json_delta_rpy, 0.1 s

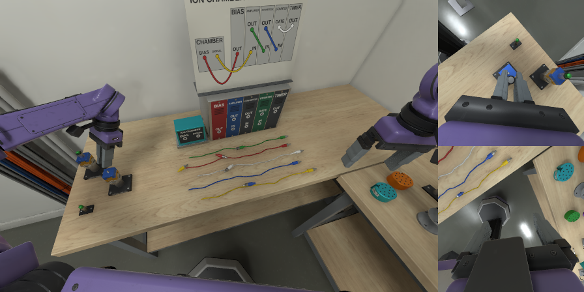R 383 -341 271, 0 0 -100, 0 -100 0, 94. L 408 414 145, -46 26 -85, 50 87 0, 17. Base. Camera 127 6 603, 64 5 -77, 8 -100 0

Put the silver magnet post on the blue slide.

{"left": {"position": {"x": -0.5, "y": -1.0, "z": -1.3}, "rotation": {"roll": 0.5, "pitch": -0.4, "yaw": 0.5}, "grip": 0.00}}
